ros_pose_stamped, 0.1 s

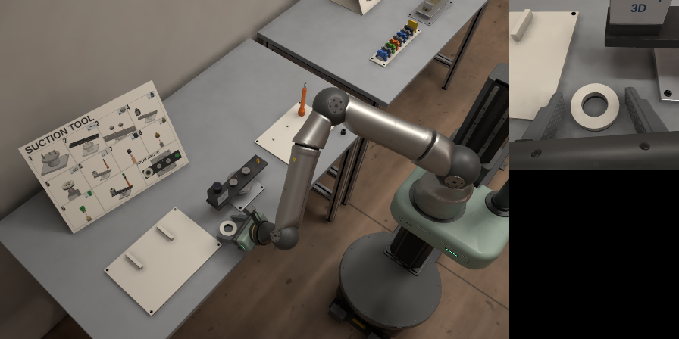R 498 -426 17, 14 -81 -57, -98 -17 0, 68. Base. Camera 971 69 1249, -45 -38 -81, -66 75 1
pose: {position: {x: 0.4976, y: -0.4260, z: 0.0169}, orientation: {x: 0.680, y: -0.570, z: 0.354, w: 0.296}}
gripper: {position: 0.0676}
base: {forward: 0.0000, left: 0.0000, turn_left: 0.000}

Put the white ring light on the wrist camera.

pose: {position: {x: 0.4976, y: -0.4259, z: 0.0173}, orientation: {x: 0.679, y: -0.573, z: 0.349, w: 0.297}}
gripper: {position: 0.0416}
base: {forward: -0.0002, left: 0.0000, turn_left: 0.000}
